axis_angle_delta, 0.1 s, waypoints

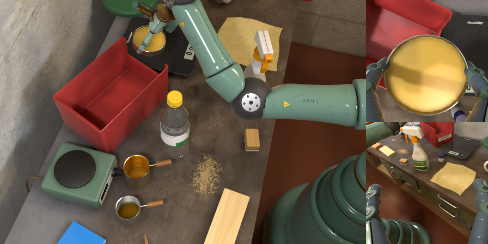R 355 -93 299, 2 94 -34, 99 -5 -9, 83, tips 0 -50 96, 0 49 97. L 470 492 184, 34 32 -88, 68 -73 0, 66, tips 0 39 97, 0 -38 97. Camera -176 768 949, 45 -27 -85, -49 -87 1

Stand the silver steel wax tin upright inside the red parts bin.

right position: 0.0 0.0 0.0; rotation: 0.71 -0.69 0.10 0.1
left position: 0.9 2.8 -1.3; rotation: 0.00 0.02 1.00 5.4; gripper: 5.1; thumb: 0.0 -1.8 0.0; index: 0.0 3.0 -0.3
